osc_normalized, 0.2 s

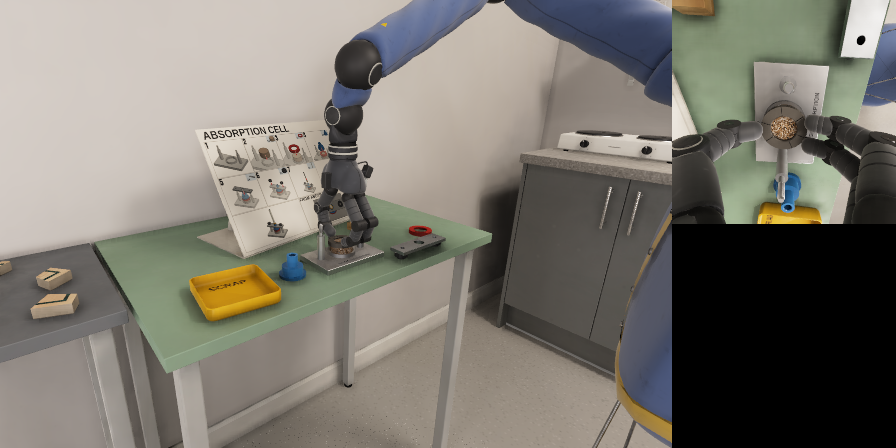R 689 26 43, 0 0 -100, -98 18 0, 48, tips 0 -37 163, 15 33 160, -15 33 160. Base. Camera 169 646 359, 62 -71 -33, -75 -66 1

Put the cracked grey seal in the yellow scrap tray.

[0.002, 0.000, 0.012, 0.000, 0.000, 0.000, 0.58, 0.000, 0.008, -0.006, 0.000, 0.000, 0.000, 0.000, 0.000, 0.000, 0.000, 0.000, 0.000]
